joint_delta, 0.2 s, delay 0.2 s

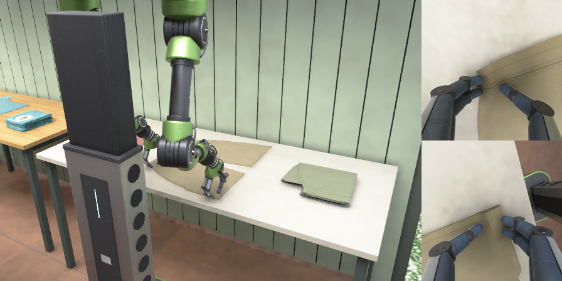R joints -17 -33 105 -33 -42 -126, 286 -201 17, 0 0 -100, -95 31 0, 30, tips 0 -23 144, 12 24 145, -12 24 145. L joints 4 -16 95 29 -46 133, 400 206 17, 0 0 -100, 88 -47 0, 27, tips 0 22 143, 12 -23 145, -12 -22 145. Torso joints 774. Base. Camera -938 -867 856, 80 45 -39, 48 -88 -2

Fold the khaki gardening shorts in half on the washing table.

R509505493506504489470t500515497i500487498m500486498 L496507490499504502474t500488497i500512498m500510498 B500500500
